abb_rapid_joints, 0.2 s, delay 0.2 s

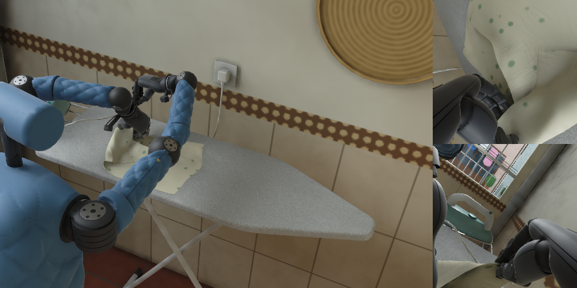R joints 107 6 -57 31 120 -77 -59, 715 -2 1006, 0 47 -88, 11 88 47, 0, tips 16 40 124, 24 52 125, 6 50 125, -13 47 121. L joints 123 0 -94 77 73 -85 -3, 631 -22 936, 38 64 -67, -46 76 46, 39, tips 17 -20 123, 26 -75 125, 6 -75 124, -15 -75 121. Torso joints 177. Camera -645 -861 1930, 77 31 -56, 42 -91 7
T_ROB_R: MoveAbsJ [107.5,6.5,-57.1,31.0,119.7,-77.1,-59.1], vmax, fine, tool0;
T_ROB_R: g_MoveTo 0.0;
T_ROB_R: Set_thumb [15.6,39.6,124.4];
T_ROB_R: Set_index [23.9,51.8,125.3];
T_ROB_R: Set_middle [5.6,49.7,124.6];
T_ROB_R: Set_ring [-12.6,47.5,120.7];
T_ROB_L: MoveAbsJ [123.2,0.0,-94.1,77.5,73.1,-85.2,-2.7], vmax, fine, tool0;
T_ROB_L: g_MoveTo 38.5;
T_ROB_L: Set_thumb [17.0,-19.9,123.0];
T_ROB_L: Set_index [26.1,-74.7,124.9];
T_ROB_L: Set_middle [5.6,-75.0,124.5];
T_ROB_L: Set_ring [-15.1,-75.2,121.2];
Set_torso [176.8];

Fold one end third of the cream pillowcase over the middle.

T_ROB_R: Set_thumb [20.5,71.7,109.1];
T_ROB_R: Set_index [22.0,31.0,115.7];
T_ROB_R: Set_middle [5.6,41.0,119.8];
T_ROB_R: Set_ring [-12.7,47.4,120.7];
T_ROB_L: MoveAbsJ [123.7,3.0,-92.3,81.1,76.1,-88.1,-2.6], vmax, fine, tool0;
T_ROB_L: g_MoveTo 39.8;
T_ROB_L: Set_thumb [17.0,-18.6,123.1];
T_ROB_L: Set_index [26.1,-74.8,125.3];
T_ROB_L: Set_middle [5.6,-75.4,124.5];
T_ROB_L: Set_ring [-15.4,-75.0,121.2];
